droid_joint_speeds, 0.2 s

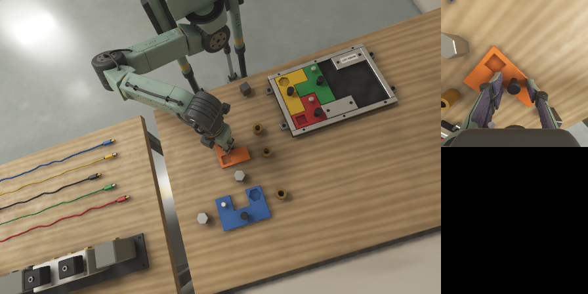R joints 80 107 -71 115 114 -100 91, 608 -129 33, 0 0 -100, -77 -63 0, 46. Torso joints 521. Base. Camera 875 -111 769, -33 -3 -94, 38 91 -16

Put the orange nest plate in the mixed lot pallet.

[0.00, 0.00, 0.00, 0.00, 0.00, 0.00, 0.00, 0.94, 0.000, 0.000, 0.000, 0.00]
